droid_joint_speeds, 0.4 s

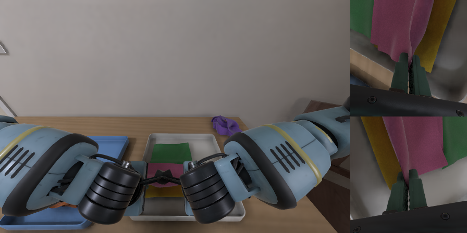R joints 140 20 -108 129 63 -80 23, 450 -43 807, 50 4 -87, 87 1 50, 4. L joints 143 30 -112 135 62 -77 21, 448 98 808, 50 -3 -87, -87 -1 -50, 4. Torso joints 274. Base. Head 0 32. Camera 243 0 1196, 85 0 -53, 0 -100 0

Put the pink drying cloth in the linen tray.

[-0.01, -0.01, -0.01, 0.02, -0.02, -0.01, 0.03, 1.00, -0.02, -0.01, -0.01, 0.02, -0.03, -0.01, 0.03, 1.00, 0.000, 0.000, 0.000, 0.000, 0.00, 0.00]
